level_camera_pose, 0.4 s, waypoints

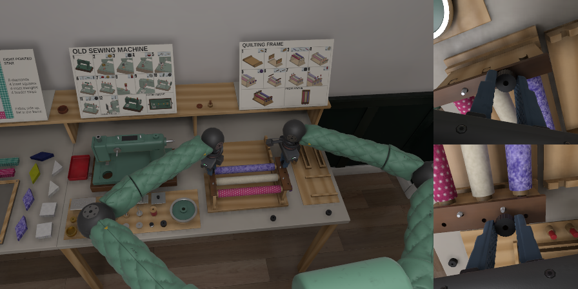R 339 1230 883, 0 100 0, -22 0 98, 23. L 28 1245 845, 1 100 0, 45 -1 89, 23. Base. Camera 1391, 3 78 62, 100 -4 0
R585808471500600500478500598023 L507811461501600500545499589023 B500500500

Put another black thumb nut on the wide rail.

R582810470500600500478500598015 L507812461501600500545500589015
